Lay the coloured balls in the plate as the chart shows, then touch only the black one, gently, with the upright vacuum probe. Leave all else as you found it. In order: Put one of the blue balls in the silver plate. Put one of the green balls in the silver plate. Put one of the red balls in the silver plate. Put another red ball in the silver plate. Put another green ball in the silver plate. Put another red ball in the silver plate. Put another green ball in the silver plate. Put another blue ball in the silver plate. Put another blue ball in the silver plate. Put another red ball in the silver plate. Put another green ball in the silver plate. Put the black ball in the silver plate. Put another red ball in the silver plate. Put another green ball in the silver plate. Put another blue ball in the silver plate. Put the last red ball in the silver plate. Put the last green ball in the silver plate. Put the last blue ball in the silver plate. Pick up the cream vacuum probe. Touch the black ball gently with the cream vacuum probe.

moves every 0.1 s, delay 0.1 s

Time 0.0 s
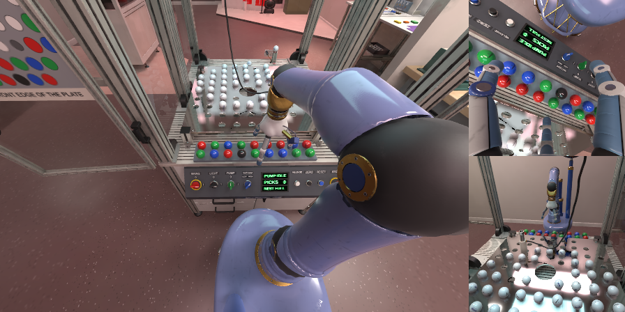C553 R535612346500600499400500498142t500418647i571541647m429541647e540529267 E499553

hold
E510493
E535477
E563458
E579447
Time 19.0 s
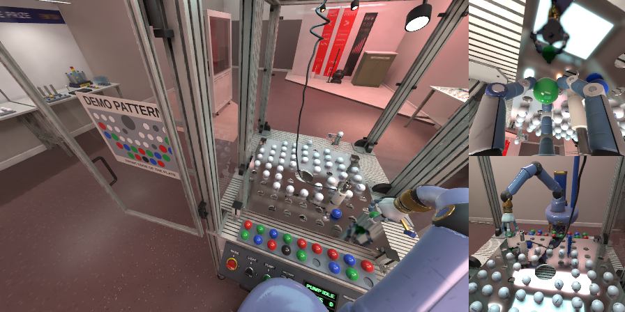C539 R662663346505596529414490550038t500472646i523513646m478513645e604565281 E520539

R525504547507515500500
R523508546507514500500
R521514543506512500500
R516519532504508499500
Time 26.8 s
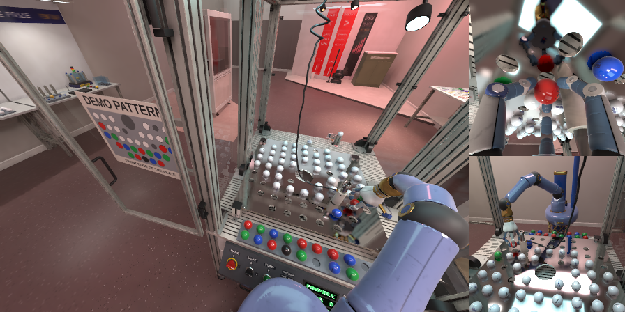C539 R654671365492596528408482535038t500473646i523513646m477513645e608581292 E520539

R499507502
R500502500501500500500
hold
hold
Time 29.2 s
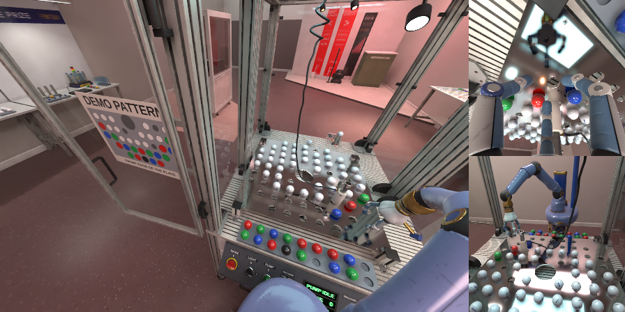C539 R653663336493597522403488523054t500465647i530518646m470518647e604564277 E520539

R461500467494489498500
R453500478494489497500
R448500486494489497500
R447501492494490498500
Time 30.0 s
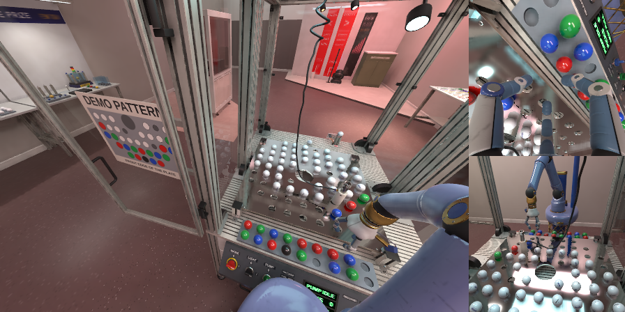C539 R613663321498600506400498495054t500465647i530518646m470518647e582544270 E520539

R451516496496492499500
R463526497497494499500
R477532499497496499500
R489528500498497500500
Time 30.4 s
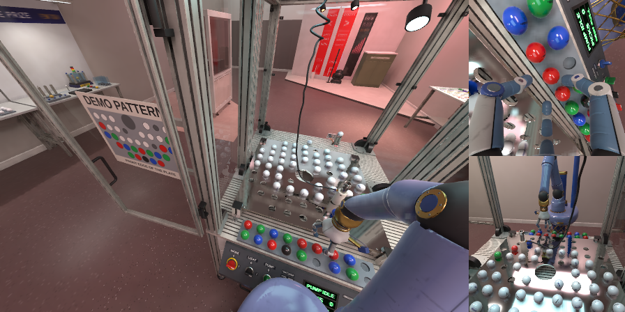C539 R595672319500600501401500484054t500465647i530518646m470518647e574543273 E520539

R496519500
R500509499
R500503500
hold
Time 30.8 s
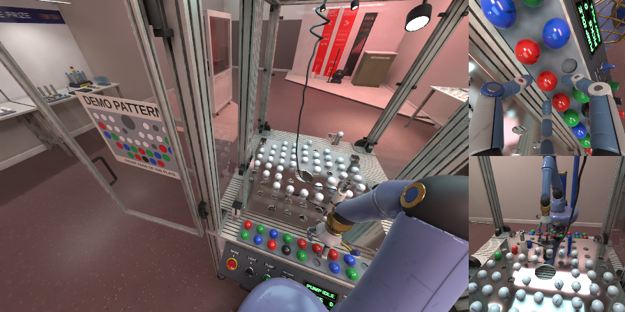C539 R593679319500600500402500482054t500465647i530518646m470518647e577547279 E520539

hold
R501508499t500503500i498499501m502498500
R501516499t500506500i497498501m504497500
R500517500i496498500m504497500
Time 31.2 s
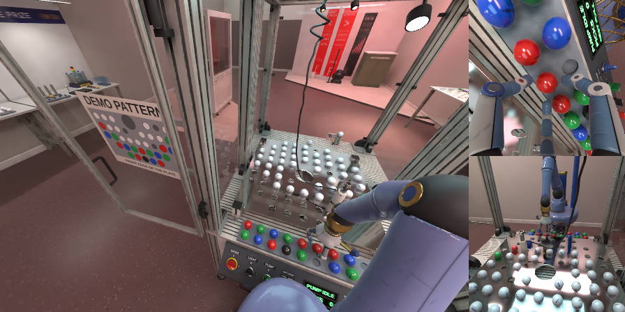C539 R593681319500600500402500482052t500466647i530517647m471517647e578547280 E520539

R500514500t500506500i495497500m505498500
R500509499t500501500i498499500m501500500
R500504500t500504498i495497498m505497498
Rt500507497i492495497m508495497
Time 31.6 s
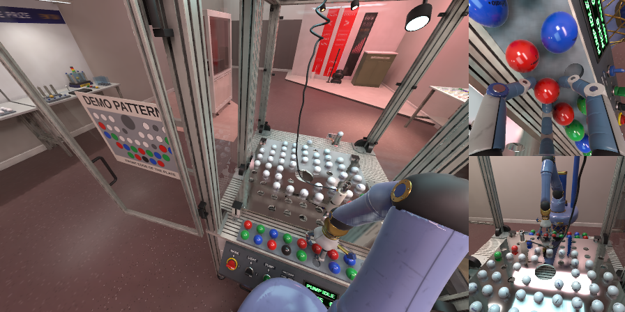C539 R593687319500600500402500482042t500471647i526515647m475515647e580551285 E520539

Rt500509497i490494496m510494496
hold
Rt500508498m509495497
R500498500i491494497
R500495500
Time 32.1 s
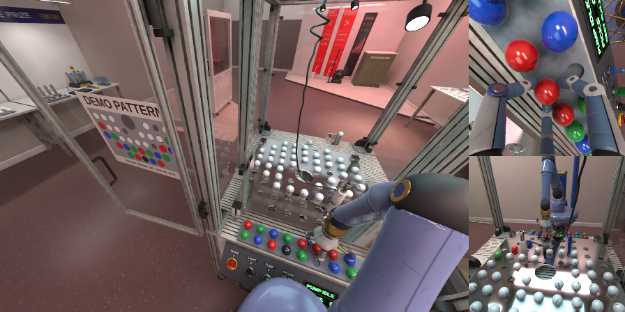C539 R593687319500600500402500482038t500473646i524514646m477513646e580551285 E520539

R500484500
R500472501
R500461507
R500457516t500507498i492495497m507495497e482485482
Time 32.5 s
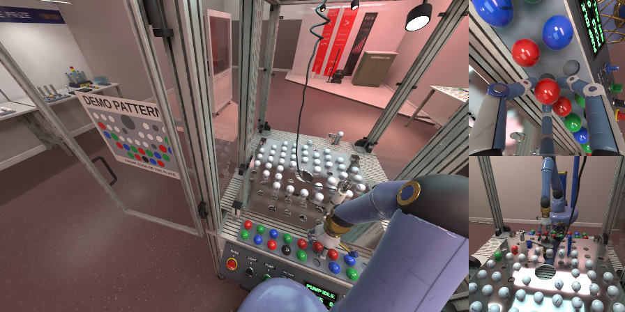C539 R593680319500600500402500483037t500474646i524514646m477514646e578547280 E520539

R500462530
R500472542
R501485550t500506498i493496498
R500495552m506496498
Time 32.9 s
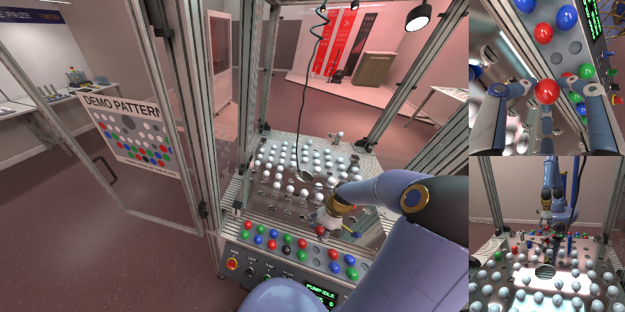C539 R594664331500600500402500483038t500473646i524514646m477513646e573544277 E520539

R500500553501500500500i494496498
R500502553
R500509550t500505498
R500516545m505497498
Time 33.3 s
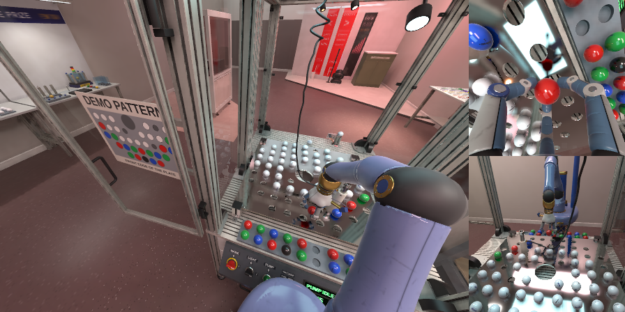C539 R594663353500600499402500483038t500473646i524514646m477513646e576553290 E520539

R500521532
R500522518
R501519507t500506498i493496497m506496497
R501514502i493495497m507496497
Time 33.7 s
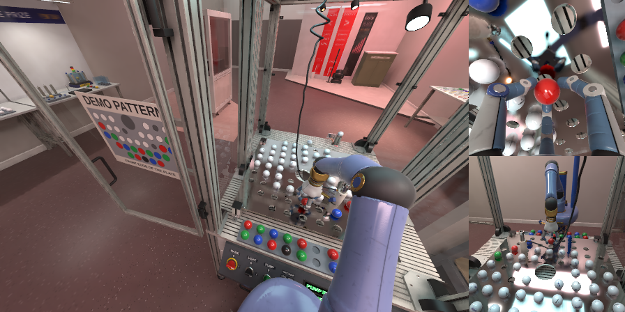C539 R593672368500600499402500483038t500473646i524514646m477514646e578564302 E520539

R500508500
Rt500507498i492495497m508495498
R500500499t500508497m508495497
hold
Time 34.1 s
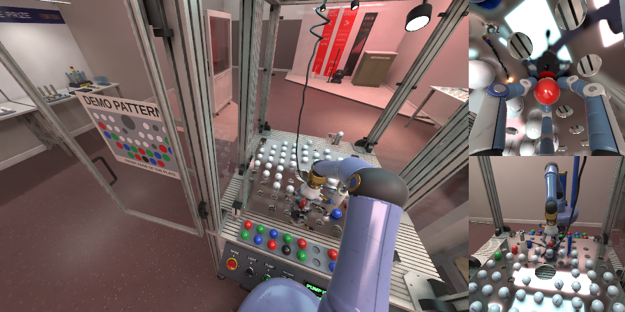C539 R594676368500600500402500483038t500473646i524514646m477513646e578566303 E520539

Rt500506498i494496498m506496498
Rt500502499i498498499m502499499
Rt500499500i501500500m499500500
Rt500498500m499501500
Rt500498500i502501500m498501500
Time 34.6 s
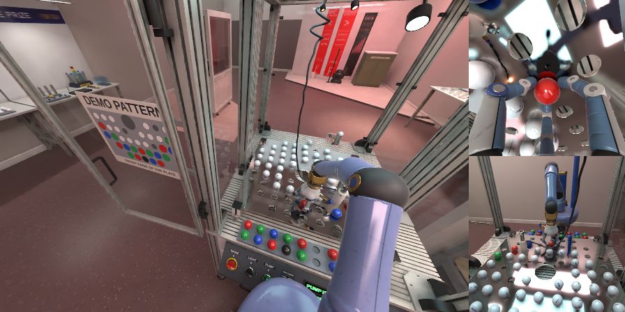C539 R594676368500600500402500483040t500472646i525514646m476514646e578566303 E520539

Rt500498500i502501500m498501500
Rt500494500i505503500m495503500
hold
Rm496502500
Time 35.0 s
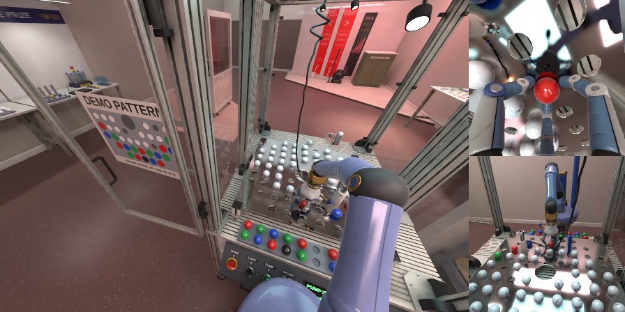C539 R594676368500600500402500483048t500468646i528516646m473516646e578566303 E520539

Rt500498500i502501500
R500498499
R499487498
R498475493
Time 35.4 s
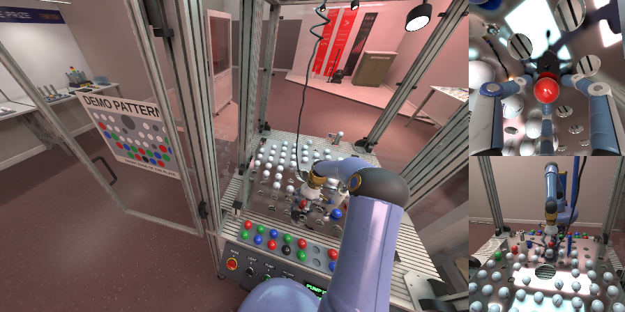C539 R594675368500600500402500483054t500465646i530518646m470517646e578565303 E520539

R493472479
R488476465
R484484456
R482492451
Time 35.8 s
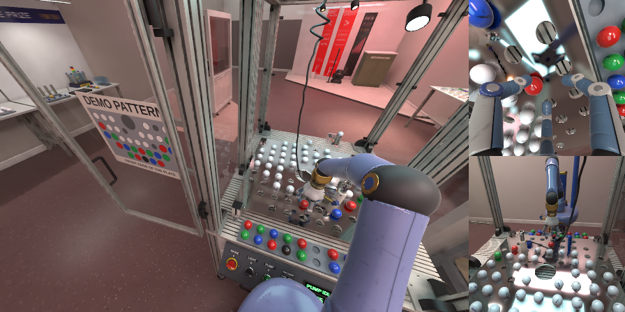C539 R590664357501600501402501483054t500465646i531518646m470517646e575555294 E520539

R482498450
R482500450
R482501450
R482503450
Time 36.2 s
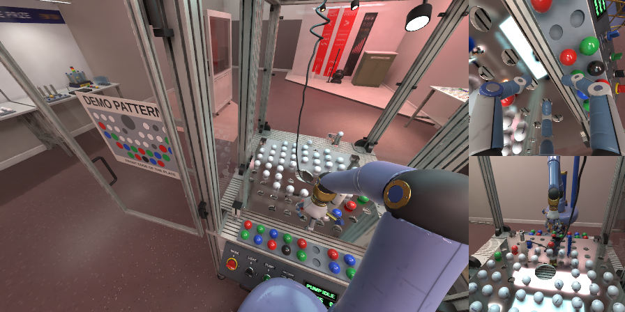C539 R582663336501600501402501483054t500465646i531518646m470517646e569544280 E520539

R483509451
R485516454
R488526466
R492532479
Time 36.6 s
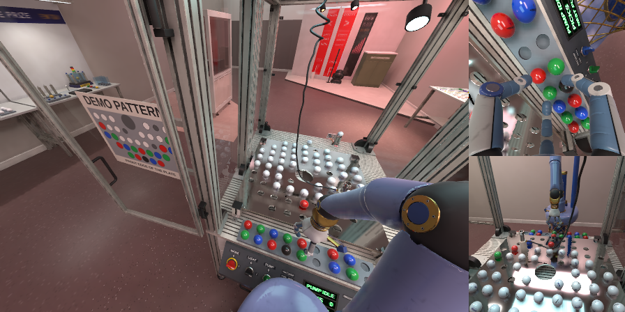C539 R576668316501600501402501483054t500465646i531518646m470517646e564539270 E520539

R496528490
R499519497
R500509499
R500503500
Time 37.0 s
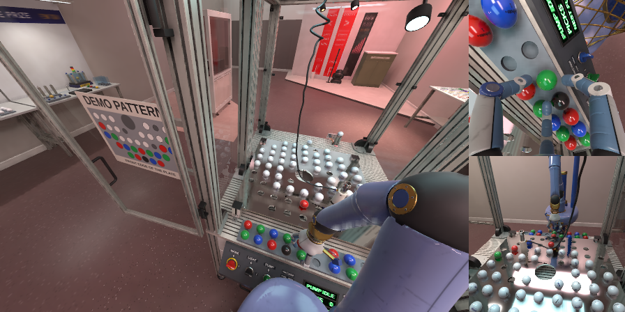C539 R574679312500600500402500483054t500465646i531518646m470517646e567542276 E520539

hold
hold
R501508500t500502500i498499500m502499500
R501516499t500504500i496498500m504498500
R501517499t500504500
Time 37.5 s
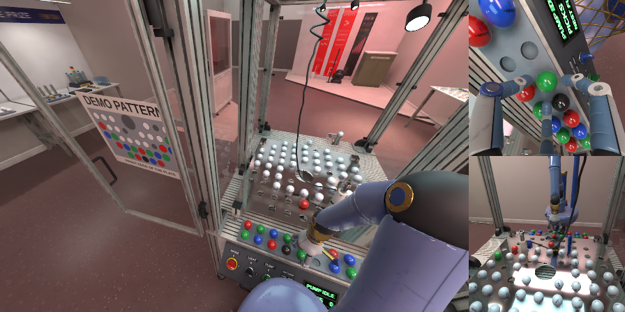C539 R574680312500600500402500483054t500465646i530518646m470517646e568543279 E520539

R501513499t500504500i496498500m504498500
R500508500t500504500i496498500m503498500
R500504500t500504500i496498500m503498500
R500502500i497498499m503498499
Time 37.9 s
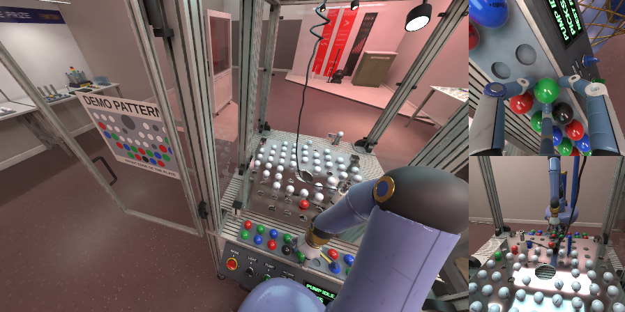C539 R574686312500600500402500483043t500470646i526515646m474515646e569547284 E520539

Rt500506498i493495497m507496497
Rt500508497i490494496m511494496
R500499500
R500498500m509495497
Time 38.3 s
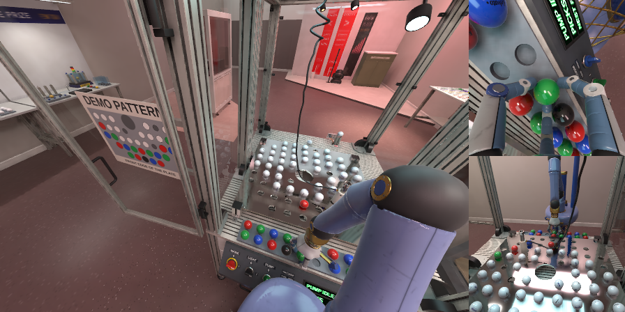C539 R574687312500600500402500483038t500473646i523513646m477513645e569547285 E520539

R500495500
R500484500
R500471501e490484474
R500460508
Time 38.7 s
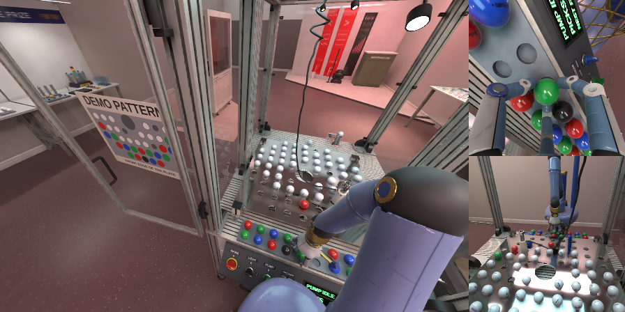C539 R574684312500600500402500483037t500473646i523513646m477513645e569545281 E520539

R500456518
R501463532
R501474544
R501486551
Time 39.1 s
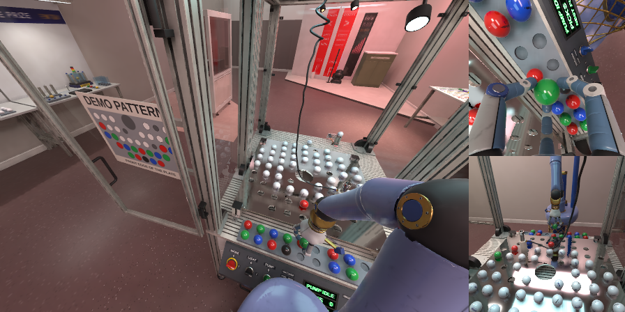C539 R575667320501600501402501483037t500473646i523513646m477513645e564539271 E520539

R501494554
R501498554
R501500554
R502501554
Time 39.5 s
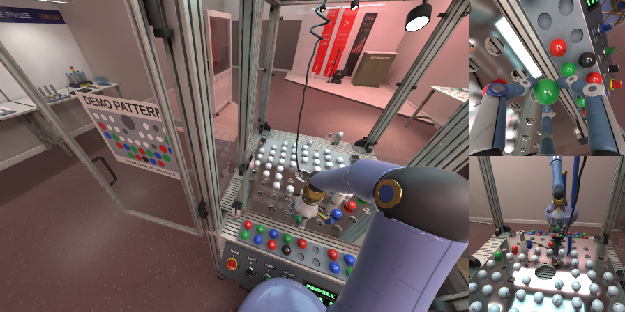C539 R575663342500600499402500483037t500473646i523513646m477513645e567545283 E520539

R501503554
R501508552
R501515547501500500500
R501521534
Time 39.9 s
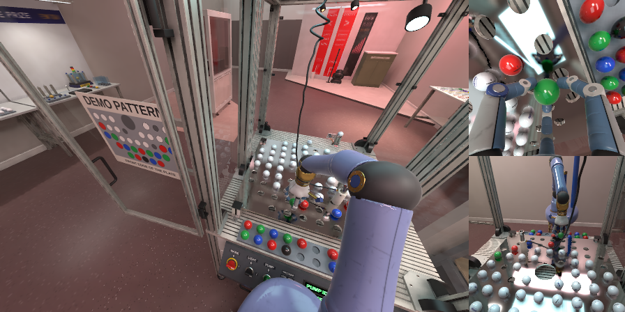C539 R576665365500600499402500483037t500473646i523513646m477513645e569556298 E520539

R501523519
R500520508
R500515502
R500508500
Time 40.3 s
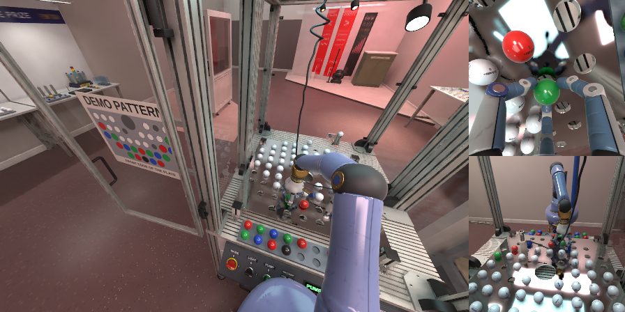C539 R576674375500600499402500483037t500473646i523513646m477513645e571566307 E520539

hold
Rm508494497
hold
R501500500t500505498i493497498m506495498
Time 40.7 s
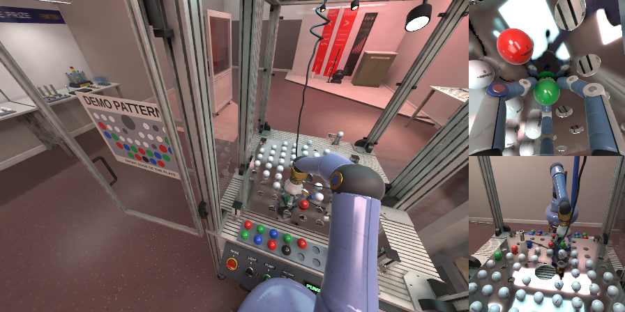C539 R576676375500600500402500483037t500473646i523513646m477513645e571567307 E520539

Rt500502499i498499499m502499499
Rt500499500i501500500m500501500
Rt500499500i502500500m499501500
Rt500498500i502501500m499501500
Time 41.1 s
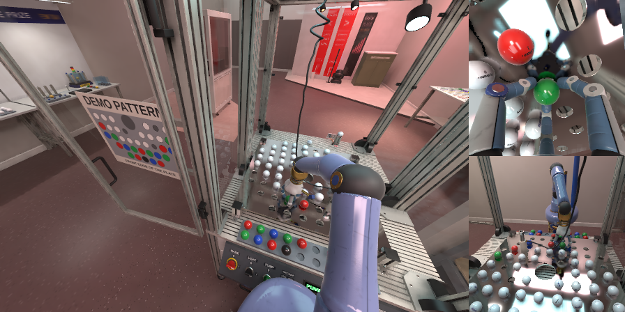C539 R576676375500600500402500483039t500472646i524514646m476514646e571567307 E520539

Rt500498500i502501500m498501500
Rt500495500i504503500m496503500
Rt500495500i504503500m495503500
Ri504502500
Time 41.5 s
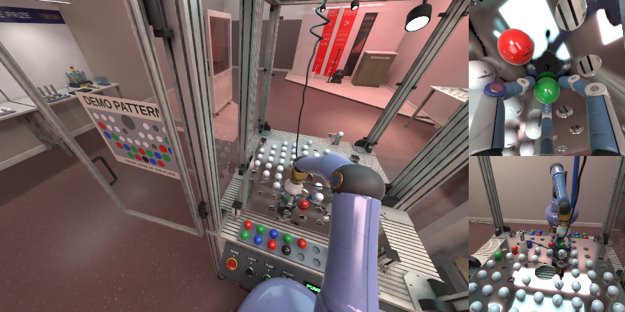C539 R576676375500600500402500483045t500469646i526515646m474515646e571567307 E520539

Ri503501501
R499498499t500499501m499501501
R498486498
R496475494
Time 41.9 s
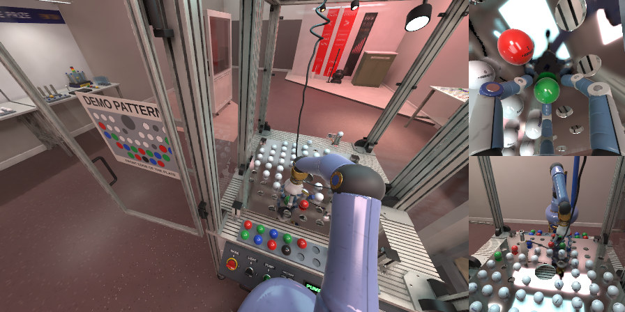C539 R576676375500600500402500483054t500465646i531517647m470518646e571567307 E520539

R489472480
R481476467
R475484458
R472493455
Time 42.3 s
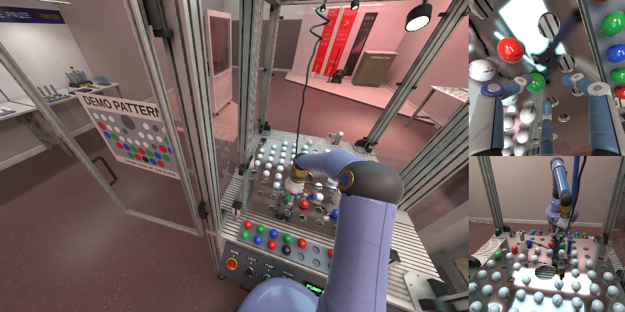C539 R571665367500600501402501483055t500465647i531517647m470518647e568557299 E520539

R472498454
R472500454
R472501454
R472502454
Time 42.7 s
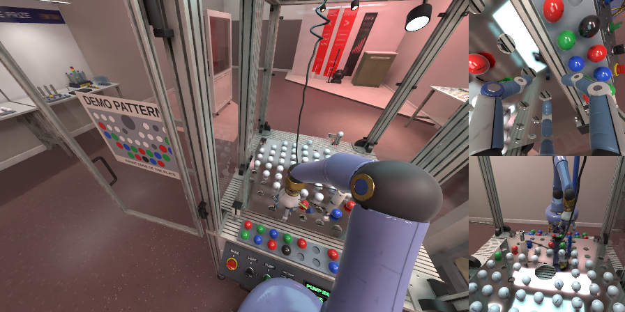C539 R560663347501600501402501483055t500465647i531517647m470518647e561546286 E520539

R473508454
R474516457
R481526468
R488532480
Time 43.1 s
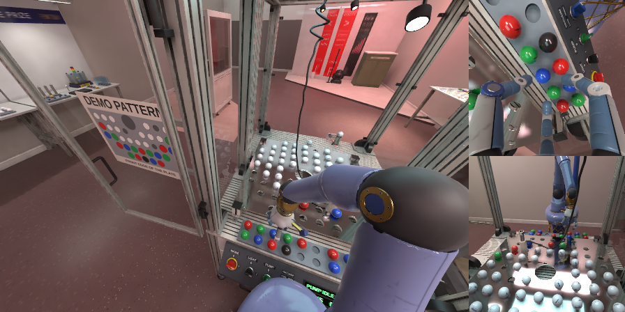C539 R548667328501600501402501483055t500465647i531517647m470518647e556541277 E520539

R494529491e495510521
R498520497
R499510499
hold
